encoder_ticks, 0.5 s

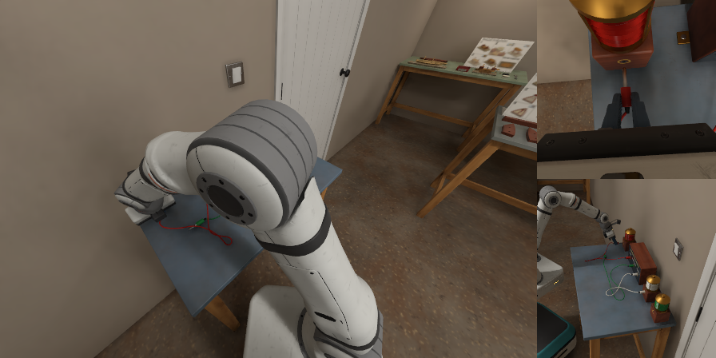R joints -67 23 104 -17 28 31, 320 546 58, 29 34 -89, 76 -65 0, 13. Torso joints 380. Base. Camera 5 156 564, 71 5 -70, 7 -100 0
1281,2311,3236,1858,2366,2401,13,380,0,0,2048

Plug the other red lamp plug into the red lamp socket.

1290,2350,3177,1863,2382,2384,0,380,0,0,2048
